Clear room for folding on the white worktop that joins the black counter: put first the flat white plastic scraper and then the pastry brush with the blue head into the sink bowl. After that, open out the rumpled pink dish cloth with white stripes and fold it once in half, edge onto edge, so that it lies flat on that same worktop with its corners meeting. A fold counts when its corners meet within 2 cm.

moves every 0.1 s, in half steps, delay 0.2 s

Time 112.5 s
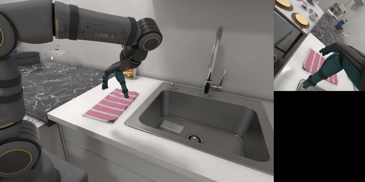C526 R483561370498600501420498560081t513490603i518589604m503590605e436509324

R448586560503494501500
R447590562503494501500
R450588559503494501500
R456578549501496502500
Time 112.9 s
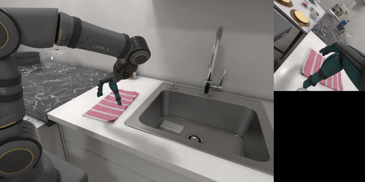C526 R476573379497600501418497557081t513490603i518589604m503590605e436509325

R465570537501496502500
R478562523
R490556510
R498544501
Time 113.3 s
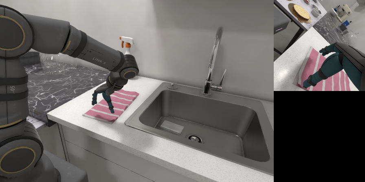C526 R468588388496600502416496555081t513490603i518589604m503590605e439510329

R502532495
R503524494
R503520494
R503512496
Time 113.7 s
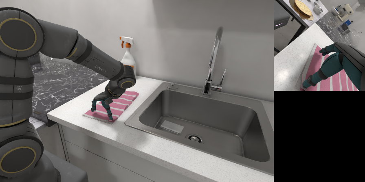C526 R466596389496600502416495554081t513490603i518589604m503590605e441511332

R503506496
hold
hold
hold
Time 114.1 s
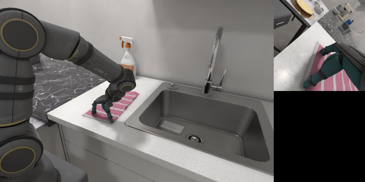C526 R467599388497600502416496554081t512490603i518589604m503590605e442511332

hold
Rt501500500
hold
Rt502500500
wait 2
R500492500
R500478500
R504462498
R506448494t500501500
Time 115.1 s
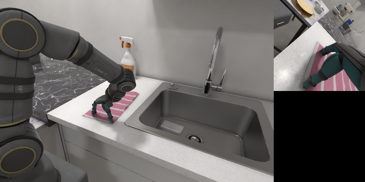C526 R467598388497600502416496554081t513489603i518589604m503590605e442511332

R510430490t499500500
R517414484
R525404475
R534402466500502500500
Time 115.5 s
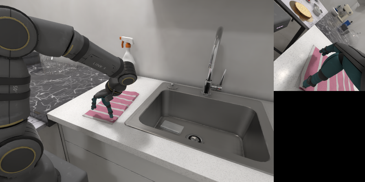C526 R467590387496600502416496554081t514490603i518589604m503590605e439510329

R547408452499506498500
R556416443497508499500
R560424438497508499500
R555434441497506499500
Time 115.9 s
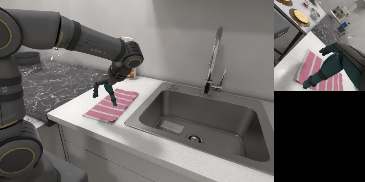C526 R473573381497600503417496555081t513489603i518589604m503590605e435509325

R543448454497506499500
R532464467
R518480483499502498500
hold
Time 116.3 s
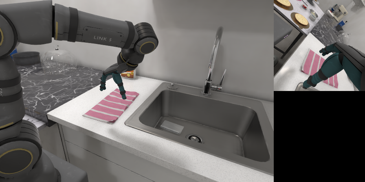C526 R482561371498600502419497559081t513489603i518589604m503590605e436509324

hold
hold
hold
hold
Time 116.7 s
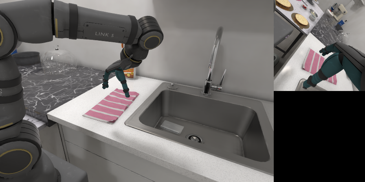C526 R484559369499600502420498560081t513489603i518589604m503590605e436509324

hold
hold
hold
hold
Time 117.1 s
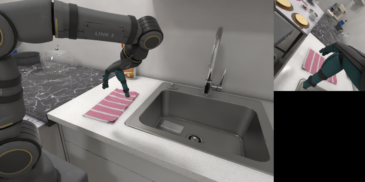C526 R484559369499600502420498560081t513489603i518589604m503590605e436509324

hold
hold
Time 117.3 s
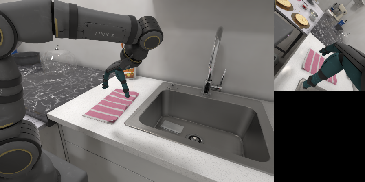C526 R484559369499600502420498560081t513489603i518589604m503590605e436509324

hold
hold
hold
hold
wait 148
done
